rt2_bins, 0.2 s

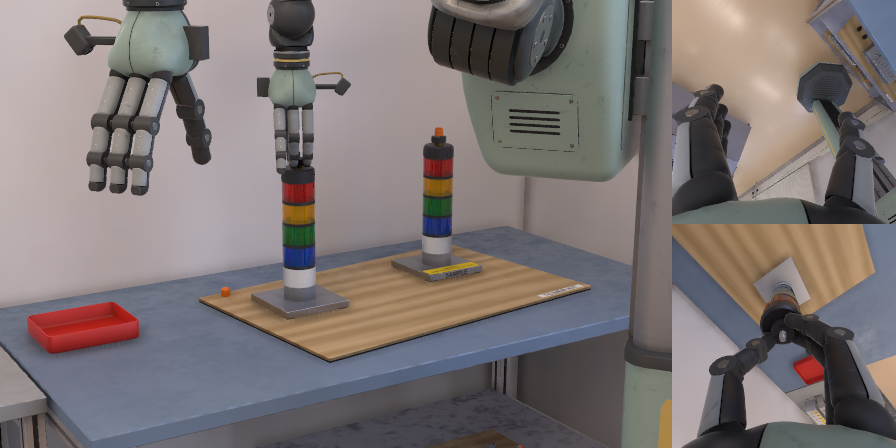R 559 -300 268, 0 1 -100, -48 88 1, 16, tips 0 -18 144, 23 10 146, 0 15 147, -23 78 146. L 338 446 405, 0 0 -100, 0 -100 0, 126, tips 0 76 145, 23 -74 147, 0 -74 147, -23 -74 147. Base. Camera -246 1357 608, 39 -89 -24, -92 -40 0

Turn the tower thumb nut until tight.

0 128 127 127 128 128 107 254 128 128 128 128 128 128 128 128 128 128 128 128 128 128 128 128 128 128 0 128 128 128 128 128 128 128 128 128 128 128 128 128 128 128
